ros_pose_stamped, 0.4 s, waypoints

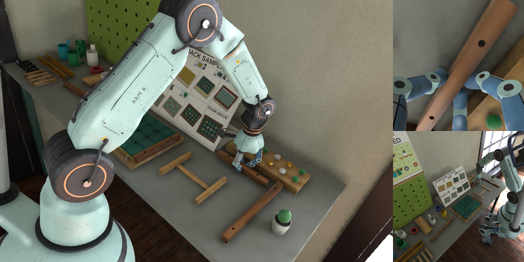R 427 -231 25, 7 -1 -100, 98 -20 7, 18, tips 0 -23 147, 12 9 145, -10 9 145. Base. Camera -320 -393 678, 73 35 -59, 50 -86 12
pose: {position: {x: 0.4267, y: -0.2308, z: 0.0247}, orientation: {x: 0.773, y: 0.633, z: 0.024, w: 0.026}}
gripper: {position: 0.0180}
thumb: {thumb_x: 0.0000, thumb_y: -0.0229, thumb_z: 0.1467}
index: {index_x: 0.0119, index_y: 0.0088, index_z: 0.1451}
middle: {middle_x: -0.0101, middle_y: 0.0087, middle_z: 0.1453}
base: {forward: 0.0000, left: 0.0000, turn_left: 0.000}

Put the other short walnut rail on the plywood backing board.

pose: {position: {x: 0.4254, y: -0.2207, z: 0.0822}, orientation: {x: 0.763, y: 0.645, z: 0.023, w: 0.026}}
gripper: {position: 0.0028}
thumb: {thumb_x: 0.0000, thumb_y: -0.0140, thumb_z: 0.1431}
index: {index_x: 0.0113, index_y: 0.0034, index_z: 0.1439}
middle: {middle_x: -0.0101, middle_y: 0.0017, middle_z: 0.1443}
base: {forward: -0.0001, left: 0.0000, turn_left: 0.000}
